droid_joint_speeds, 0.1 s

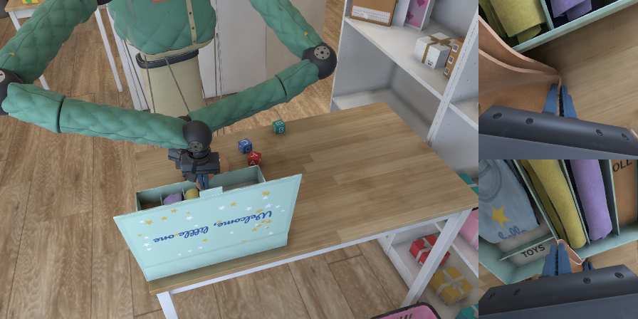R joints 80 40 -104 106 -100 73 88, 702 -135 107, -7 2 -100, -36 -93 0, 3. L joints 65 16 -101 105 66 -75 49, 546 -151 20, -8 -7 -99, -69 -72 10, 6. Torso joints 835. Base. Camera 1492 -335 962, -67 28 -68, 42 91 -4

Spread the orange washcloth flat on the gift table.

[0.00, 0.00, 0.00, 0.00, 0.00, 0.00, 0.01, 1.00, 0.01, 0.08, 0.03, 0.25, -0.32, 0.01, 0.44, 0.93, 0.001, 0.000, 0.000, 0.00]
